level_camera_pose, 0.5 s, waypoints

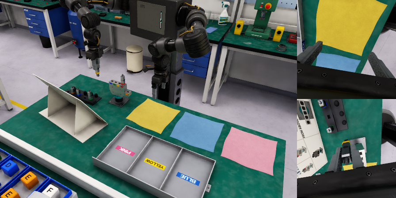R -315 678 1258, 0 100 0, 47 0 88, 21. L 70 741 1088, 0 100 0, 47 0 88, 110. Base. Camera 924, 1 59 81, 100 -1 0
R421669564500600500547500588021 L518685522500600500547500588110 B500500500

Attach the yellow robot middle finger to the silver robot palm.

R453670558500600500547500588000
